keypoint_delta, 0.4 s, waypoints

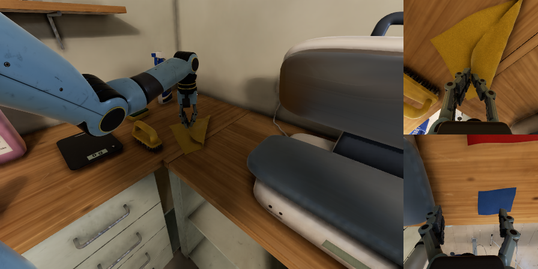R 580 281 -69, 0 100 0, 72 0 -69, 104. L -51 338 571, 0 100 0, 100 0 -1, 3. Camera 390, 0 56 83, 100 0 0

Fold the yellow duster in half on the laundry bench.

R500500500500500501500500501 L480499454499501514498501484
